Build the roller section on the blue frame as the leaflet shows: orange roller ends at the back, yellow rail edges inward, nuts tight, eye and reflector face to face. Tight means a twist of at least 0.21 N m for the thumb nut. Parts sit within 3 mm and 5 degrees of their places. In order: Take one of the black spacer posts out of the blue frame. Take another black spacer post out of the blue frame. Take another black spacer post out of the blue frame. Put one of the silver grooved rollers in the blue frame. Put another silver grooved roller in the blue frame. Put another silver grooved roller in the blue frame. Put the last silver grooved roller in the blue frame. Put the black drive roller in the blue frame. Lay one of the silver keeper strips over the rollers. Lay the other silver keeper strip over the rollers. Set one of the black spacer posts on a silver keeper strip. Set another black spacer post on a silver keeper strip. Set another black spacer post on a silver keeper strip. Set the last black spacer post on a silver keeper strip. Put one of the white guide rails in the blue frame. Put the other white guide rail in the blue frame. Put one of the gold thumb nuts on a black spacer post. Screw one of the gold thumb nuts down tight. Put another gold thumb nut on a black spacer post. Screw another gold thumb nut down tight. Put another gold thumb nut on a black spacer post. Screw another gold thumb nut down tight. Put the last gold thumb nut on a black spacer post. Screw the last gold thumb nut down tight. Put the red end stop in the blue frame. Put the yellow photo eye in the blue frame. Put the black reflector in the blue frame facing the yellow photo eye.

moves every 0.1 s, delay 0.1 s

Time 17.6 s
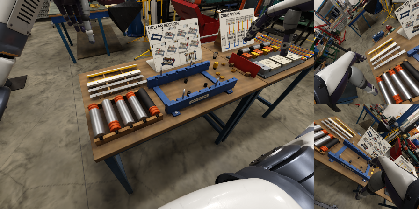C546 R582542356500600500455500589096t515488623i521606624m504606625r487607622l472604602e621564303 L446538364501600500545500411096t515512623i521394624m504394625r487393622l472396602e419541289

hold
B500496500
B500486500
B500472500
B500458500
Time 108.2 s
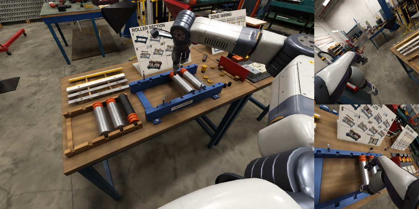C546 R522588393499599486518514597053t515512624i524581625m506581625r490540566l479539559e591544334 L367541273482591538541542419096t515512623i521394624m504394625r487393622l472396602e375550164

R477499485500480501500
R476499486500480501500
R476498485500480501500e496497502
R475498483500480500500
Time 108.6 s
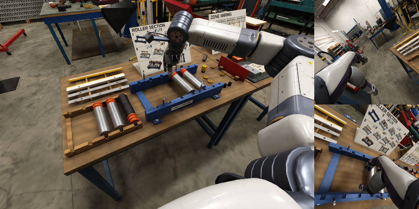C546 R512587386503599486487514598053t515512624i524581625m506581625r490540566l479539559e590544334 L367541273482591538541542419096t515512623i521394624m504394625r487393622l472396602e375550164

R475498482500480501500
R473499482500480501500
R475501485500481501500
R484502491500488500500
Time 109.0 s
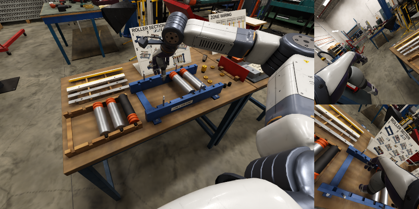C546 R502587379506599487460514591053t515512624i524581625m506581625r490540566l479539559e587544335 L367541273482591538541542419096t515512623i521394624m504394625r487393622l472396602e375550164

R493501497
hold
hold
R501500500
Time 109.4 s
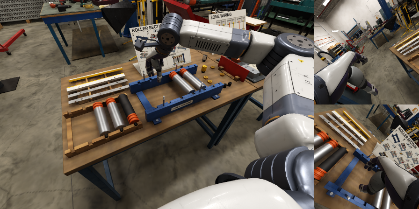C546 R497587377507599488451514586053t515512624i524581625m506581625r490540566l479539559e585544336 L367541273482591538541542419096t515512623i521394624m504394625r487393622l472396602e375550164

hold
R498500499500498500500
R488501494500492500500
R477502489500485500500
R469504486500481500500e483498508
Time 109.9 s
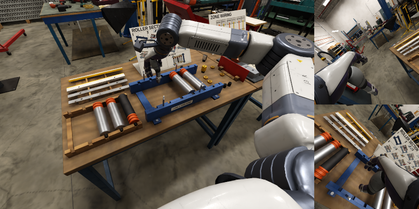C546 R494587375508599489445514582053t515512624i524581625m506581625r490540566l479539559e585544337 L367541273482591538541542419096t515512623i521394624m504394625r487393622l472396602e375550164

R467504485500480500500 Le499503502
R468504485500480500500e480500508
R470503485500480500500 Le498504503
R470502485500480501500
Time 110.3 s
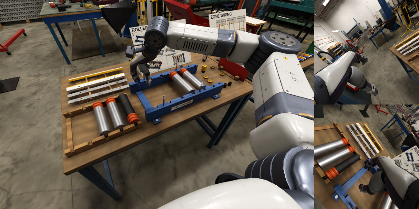C547 R482589370511599491425514564053t515512624i524581625m506581625r490540566l479539559e577544340 L367541273482591538541542419096t515512623i521394624m504394625r487393622l472396602e375550164

R469504484499480500500
R467502485500480500500e474500507
R467501486500480500500
R468502486500480501500
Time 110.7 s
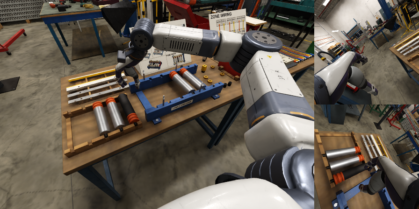C546 R470589364513599494410514541053t515512624i524581625m506581625r490540566l479539559e568544343 L367541273482591538541542419096t515512623i521394624m504394625r487393622l472396602e375550165

R468503485500480501500
R469504486500480500500
R469503487500480500500
R469503487500480500500e468503502
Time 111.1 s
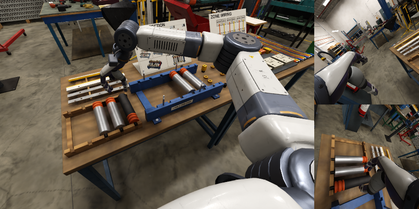C546 R457590358514599498402514514053t515512624i524581625m506581625r490540566l479539559e556546345 L367540273482591538541542419096t515512623i521394624m504394625r487393622l472396602e375550165

R469503486500480500500
R468502486500480500500
R467501486500480501500
R468502487500480501500
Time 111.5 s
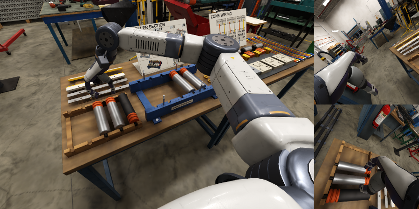C546 R446590354514599502402515490053t515512624i524581625m506581625r490540566l479539559e543547346 L367540273482591538541542419096t515512623i521394624m504394625r487393622l472396602e375550165

R470505488500481500500
R473516489500481500500e466509494
R478529491500484500500
R489539495500490500500
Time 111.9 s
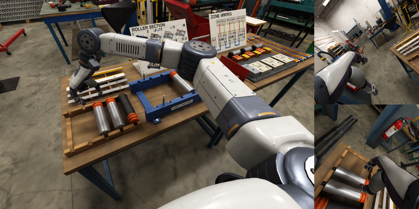C547 R434593349513599505408514464053t515512624i524581625m506581625r490540566l479539559e528551344 L367541273482591538541542419096t515512623i521394624m504394625r487393622l472396602e375550165

R499543498500496500500
R505538501
R506532502
R504522502e504509500
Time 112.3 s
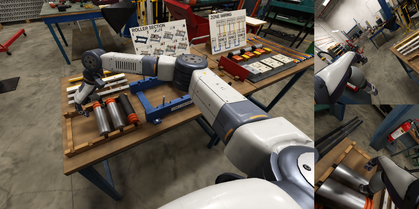C547 R432611348513599506411514456053t515512624i524581625m506581625r490540566l479539559e525560343 L367542273482591538541542419096t515512623i521394624m504394625r487393622l472396602e375550164

R502515501 Le499502502
R501508501
hold
hold
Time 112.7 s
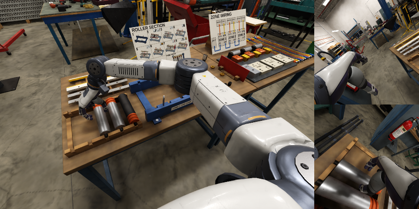C546 R433617348513599506411514456053t515512624i524581625m506581625r490540566l479539559e526563343 L367541273482591538541542419096t515512623i521394624m504394625r487393622l472396602e375550165

hold
hold
R500505500
R500511500500499500500
R500516500
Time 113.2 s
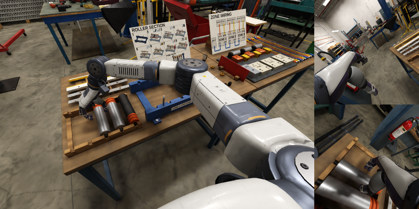C546 R433618348513599506411514456053t515512624i524581625m506581625r490540566l479539559e526564343 L367541273482591538541542419096t515512623i521394624m504394625r487393622l472396602e375550165

R500516500
R501516500e501505499
R502514500
R502509501
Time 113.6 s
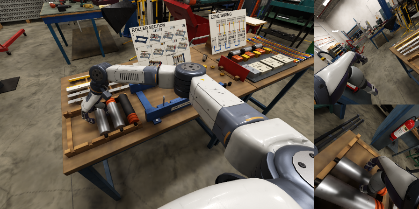C547 R433623348513599506412514455053t515512624i524581625m506581625r490540566l479539559e526567342 L367541273482591538541542419096t515512623i521394624m504394625r487393622l472396602e375550165

hold
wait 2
Rt500505500i500495500m500495500
hold
Rt500505500i500495500m500495500
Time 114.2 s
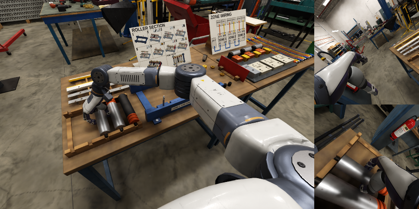C546 R433626349513599506412514455053t515513624i524581625m506581625r490540566l479539559e526568342 L367541273482591538541542419096t515512623i521394624m504394625r487393622l472396602e375550165

Rt500499500i500495500m500495500
Ri500500501m500498500
Rt501513498i499495499m500494498r500500499l500500499
Rt502528494i499489497m500489496r500500497l500500497
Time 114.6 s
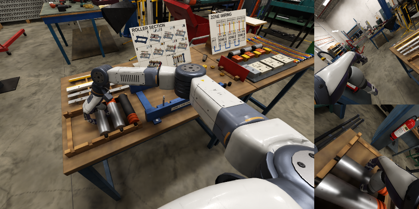C546 R433626349513599506412514455046t515514624i524575626m506575626r490540566l479539559e526568342 L367541273482591538541542419096t515512623i521394624m504394625r487393622l472396602e375550164

Rt503536490i498483496m499483494
Rr500500497
Rt503535490i498482496m499482494r500500497l501501498
Rl501501498
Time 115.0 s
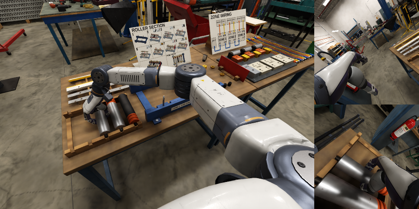C547 R433626349513599506412514455041t515518624i523574625m506574625r490540563l479539557e526568342 L367541273482591538541542419096t515512623i521394624m504394625r487393622l472396602e375550164

Rt503535489i499482496r500500497l501501498
Rr500501497l500500498
hold
R499496500r500501497l500500498
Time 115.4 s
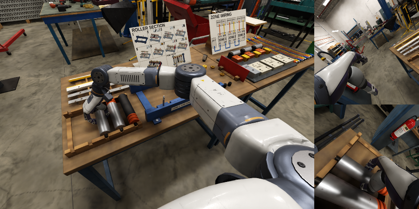C547 R434626349513599506412514455041t515518624i524574625m506574625r490541559l479540554e526568342 L367541273482591538541542419096t515512623i521394624m504394625r487393622l472396602e375550164

R499490500
R499482500
R501473500r500501498l500501499
R503463501
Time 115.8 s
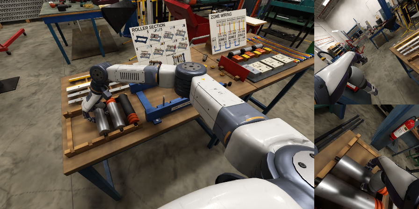C547 R433622348513599506412514455041t515518624i524574625m506574625r490541557l479540552e527566342 L367541273482591538541542419096t515512623i521394624m504394625r487393622l472396602e375550164

R505458503
R514455508e513477505
R524455512
R531455517
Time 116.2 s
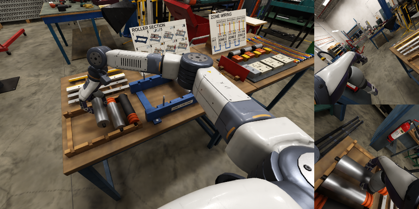C547 R437606351512599507412514455041t515518624i524574625m506574625r490542556l478541551e529559344 L367541273482591538541542419096t515512623i521394624m504394625r487393622l472396602e375550164

R534456518e527480504
R539463521
R543473523
R546486527e535495501
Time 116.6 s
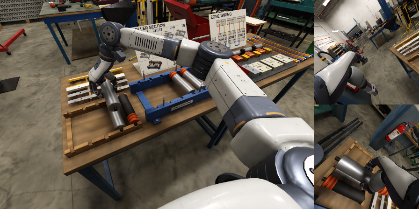C547 R451591358512599507412514455041t515518624i524574625m506574625r490542556l478541551e540552346 L367541273482591538541542419096t515512623i521394624m504394625r487393622l472396602e375550164

R547494529 Le500501501
R549499530e533500498
R549501529 Le499503502
R548499530
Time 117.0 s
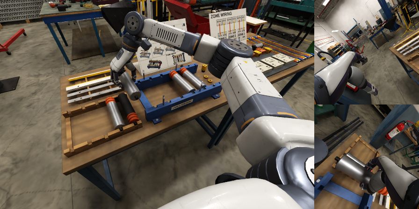C547 R470588370512599506412514455041t515518624i524574625m506574625r490542556l478541551e554550346 L367539273482591538541542419096t515512623i521394624m504394625r487393622l472396602e375549165

R548498529
R550501529
R549500530
R544509528
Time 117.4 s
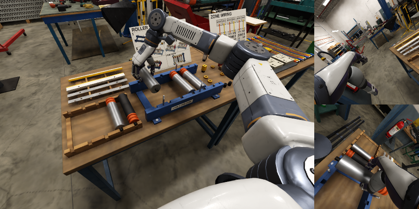C547 R487589380512599506412514455041t515518624i524574625m506574625r490542556l478541551e565551344 L367541273482591538541542419096t515512623i521394624m504394625r487393622l472396602e375550165

R536520522
R522532512e510511497
R507537503
R500535498
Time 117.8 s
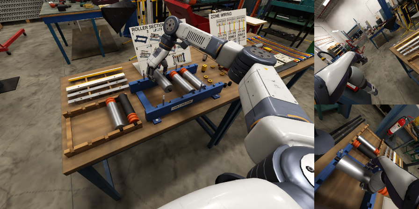C547 R502599389512599506412514455041t515518624i524574625m506574625r490542556l478541551e571555342 L367540273482591538541542419096t515512623i521394624m504394625r487393622l472396602e375550164

R499528498
R499519499
R500512499
R500506499
